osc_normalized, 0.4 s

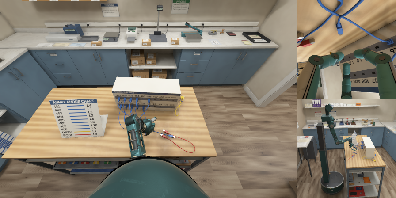R 516 -30 91, 66 -41 -63, 75 31 59, 26, tips 0 -16 153, 24 14 152, -18 10 153. Base. Head 0 50. Camera 107 0 833, 64 0 -77, 0 -100 0

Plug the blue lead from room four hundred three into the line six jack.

[-0.031, -0.008, -0.266, 0.042, 0.113, -0.140, 0.65, 0.000, 0.000, 0.000, 0.000, 0.000, 0.000, 0.000, 0.000, 0.000, 0.000, 0.000, 0.000, 0.000, 0.000]
